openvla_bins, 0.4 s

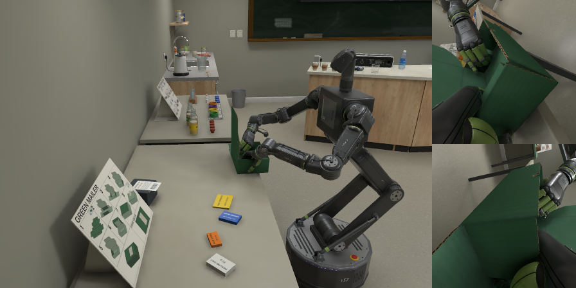R 146 53 1970, -61 76 21, 11 34 -93, 0, tips 14 34 122, 18 46 122, 5 46 125, -12 46 121, -27 87 110. L 171 136 1746, -42 84 36, 9 43 -90, 12, tips 16 -42 120, 21 -68 123, 4 -69 123, -13 -74 121, -27 -81 109. Base. Camera 1610, -1 -93 -38

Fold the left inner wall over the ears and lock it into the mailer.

128 128 128 128 128 128 0 128 128 128 128 128 128 128 128 128 128 128 128 128 128 128 127 133 132 126 122 146 0 128 127 128 128 128 128 128 131 128 128 131 128 128 134 128 128 128 128
